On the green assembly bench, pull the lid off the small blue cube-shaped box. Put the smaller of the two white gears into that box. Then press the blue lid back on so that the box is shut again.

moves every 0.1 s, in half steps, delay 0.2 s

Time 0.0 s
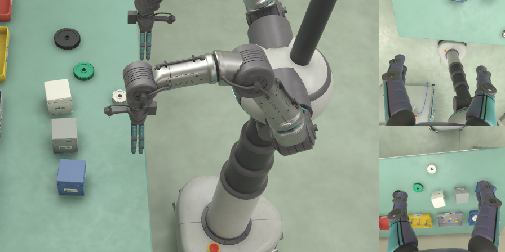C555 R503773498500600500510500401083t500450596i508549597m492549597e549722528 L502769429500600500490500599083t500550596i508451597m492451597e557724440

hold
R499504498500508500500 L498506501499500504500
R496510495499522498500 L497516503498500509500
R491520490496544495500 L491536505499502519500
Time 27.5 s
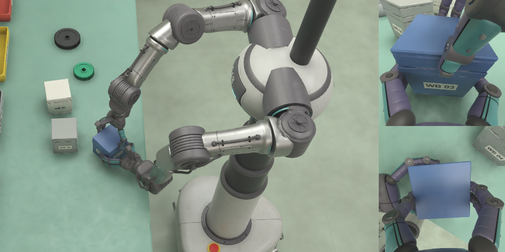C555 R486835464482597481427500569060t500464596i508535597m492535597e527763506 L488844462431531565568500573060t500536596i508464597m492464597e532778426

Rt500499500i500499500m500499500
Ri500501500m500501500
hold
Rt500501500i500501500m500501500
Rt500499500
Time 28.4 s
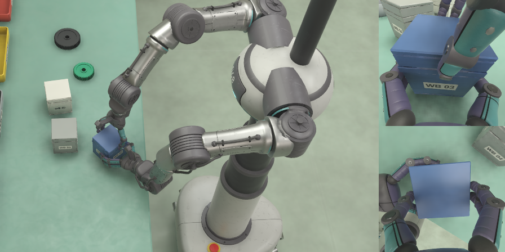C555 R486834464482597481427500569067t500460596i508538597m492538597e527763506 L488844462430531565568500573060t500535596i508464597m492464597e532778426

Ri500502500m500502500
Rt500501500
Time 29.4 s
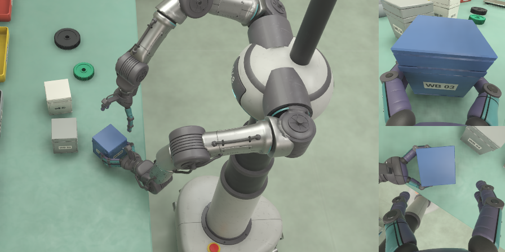C555 R490818474482597481427500569082t500453596i508546597m492546597e530747513 L488844462431531565568500573060t500535596i508464597m492464597e532778426

R529452571e533454565 L475474451500454500500
R520468548e523472545 L469484436500440500500
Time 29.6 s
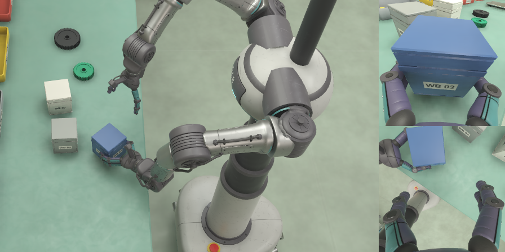C555 R494811483482596481427500569082t500453596i508546597m492546597e533739522 L487841460427531561564500577060t500535596i508464597m492464597e532775425

R510482526e514486525 L464490431500434500500
R503492512e505494509 L457496431500432500500
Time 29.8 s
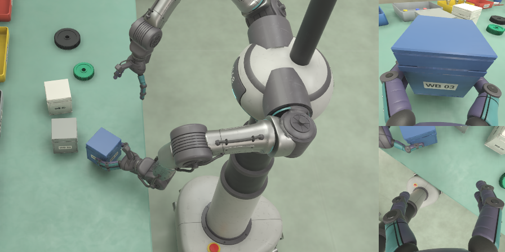C555 R497806490482596481427500569082t500453596i508546597m492546597e536734529 L484838454417531546548500587060t500535596i508464597m492464597e533772423

Re501500502 L450506442500442500500
R500500500 L438520459500458500500
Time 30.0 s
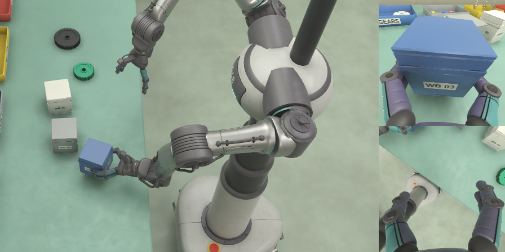C555 R497805492482597481427500569082t500453596i508546597m492546597e538732532 L480838446408531524525500597060t500535596i508464597m492464597e533772423

L441528477501476502500t500480499i500517499m500517499
L462528490t500499500i500500501m500500501
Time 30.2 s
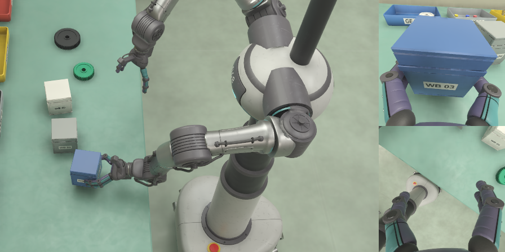C555 R498805493482597481427500569082t500453596i508546597m492546597e538732532 L474839440405531506506500600060t500535596i508464597m492464597e532773424

L480522497500498500500t500501500i500499500m500499500
hold
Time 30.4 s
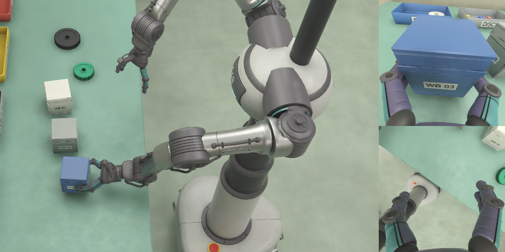C555 R497805493482597481427500569082t500453596i508546597m492546597e538732532 L468842438405531499499500600061t500536596i508464597m492464597e532779426

Lt500501500i500500499m500501500
Li500499500m500499500
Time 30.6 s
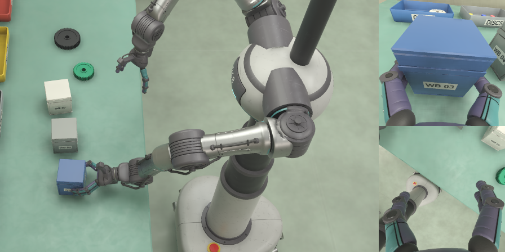C555 R497805492482597481427500569082t500453596i508546597m492546597e538732532 L466844438405531499499500600064t500538596i508462597m492462597e533782427

Lt500505500i500496500m500496500
Lt500509500i500492501m500492500
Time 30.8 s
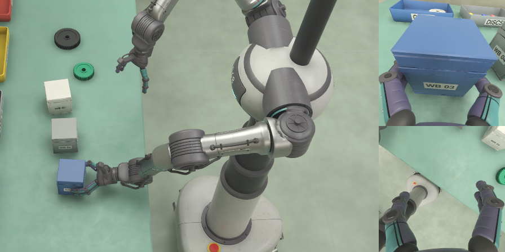C555 R497805492482597481427500569082t500453596i508546597m492546597e538732532 L466844438405531499499500600065t500538596i508462596m492462597e533783427

Lt500510500i500490500m500490500
Lt500508500
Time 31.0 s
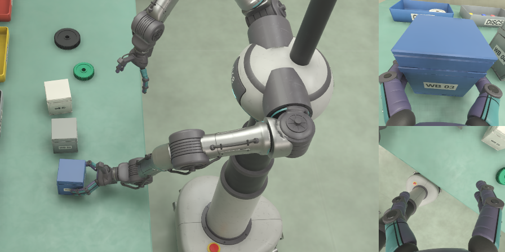C555 R497805492482597481427500569082t500453596i508546597m492546597e538732532 L466844438405531499499500600070t500541596i508459597m492460597e533783427

Lt500504500
hold
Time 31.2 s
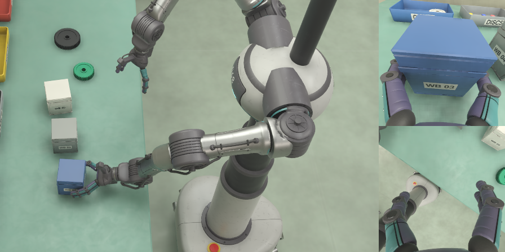C555 R497805492482597481427500569082t500453596i508546597m492546597e538732532 L466844438405531499499500600083t500549596i508451597m492451597e533783427

hold
hold
L504498501
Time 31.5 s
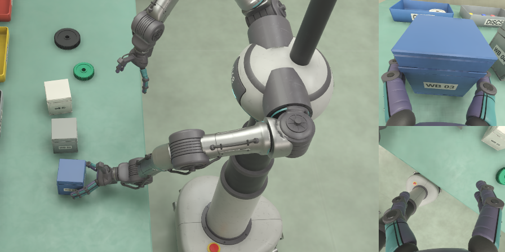C555 R497805492482597481427500569082t500453596i508546597m492546597e538732532 L466844438405531499499500600083t500550596i508450597m492451597e533783427

L513496501
L527490501
L548484501
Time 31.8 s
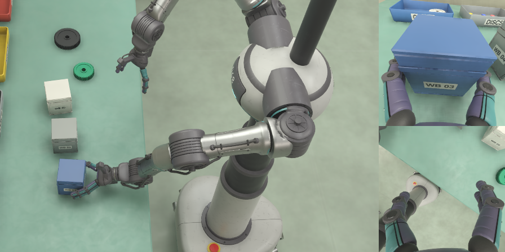C555 R497805492482597481427500569082t500453596i508546597m492546597e538732532 L467844438405531499499500600083t500550596i508450597m492451597e533783427

L565474500
L571462500
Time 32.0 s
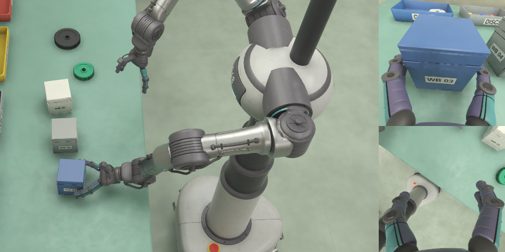C555 R497805492482597481427500569082t500453596i508546597m492546597e538732532 L469843438405531499499500600083t500550596i508450597m492451597e532781426

L569450501e503442489
L565440500e508436485
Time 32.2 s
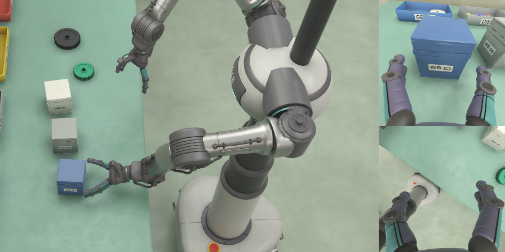C555 R497805492482597481427500569082t500453596i508546597m492546597e538732532 L476841438405531499499500600083t500550596i508450597m492451597e533776424

L554442501e511442487
L538456502
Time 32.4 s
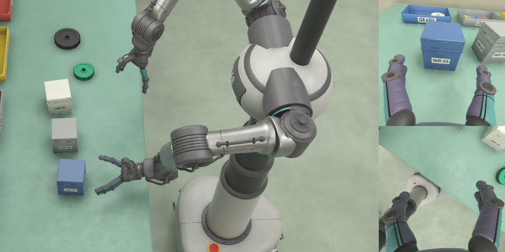C555 R497805492482597481427500569082t500453596i508546597m492546597e538732532 L483836438405531499499500600083t500550596i508450597m492451597e533770423

L521474500
L510490499
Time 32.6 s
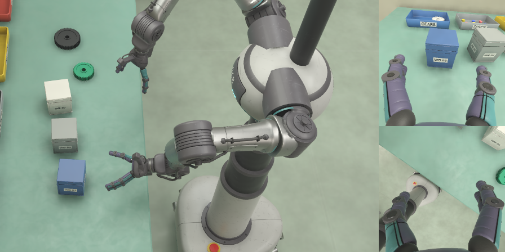C555 R497805492483597481427500569082t500453596i508546597m492546597e538732532 L489829438405531499499500600083t500550596i508450597m492451597e534763421

hold
hold
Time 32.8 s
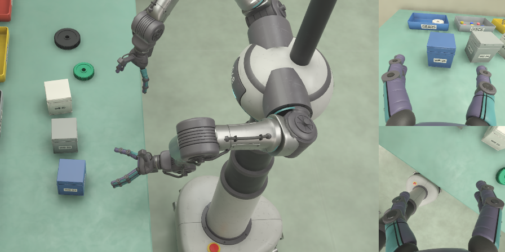C555 R497805492482597481427500569082t500453596i508546597m492546597e538732532 L492826438405531499499500600083t500550596i508450597m492451597e535760420

hold
hold
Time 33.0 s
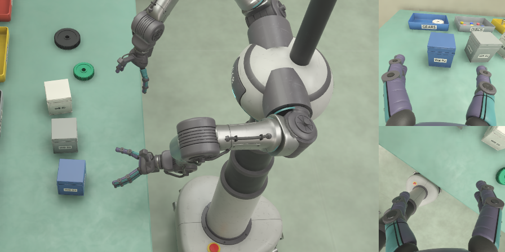C555 R497805492482597481427500569082t500453596i508546597m492546597e538732532 L492826438405531499499500600083t500550596i508450597m492451597e535760420

hold
L500498500
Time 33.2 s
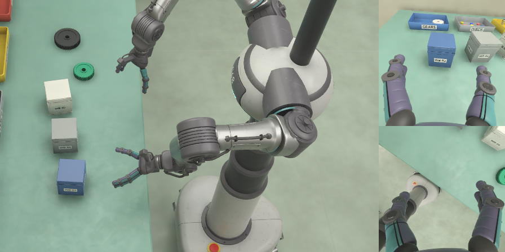C555 R497805492482597481427500569082t500453596i508546597m492546597e538732532 L492826438405531499499500600083t500550596i508450597m492451597e535760420

hold
hold
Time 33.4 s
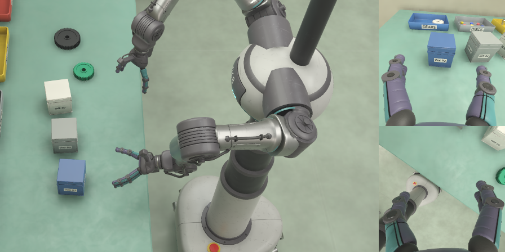C555 R497805492482597481427500569082t500453596i508546597m492546597e538732532 L492826438405531499499500600083t500550596i508450597m492451597e535760420

hold
hold
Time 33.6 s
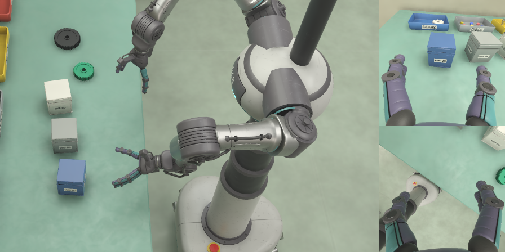C555 R497805492482597481427500569082t500453596i508546597m492546597e538732532 L492826438405531499499500600083t500550596i508450597m492451597e535760420

done
